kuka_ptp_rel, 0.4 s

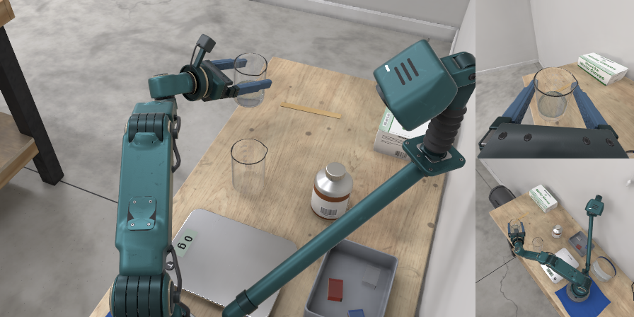R joints 19 61 65 -97 48 -51, 458 -332 155, 32 -89 -32, -95 -31 -10, 72. Camera -329 -17 773, 65 -23 -72, -35 -94 -2

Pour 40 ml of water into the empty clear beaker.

PTP_REL {A1 -1.79, A2 -5.18, A3 13.57, A4 -5.63, A5 7.71, A6 25.14}
GRIP(58.0)
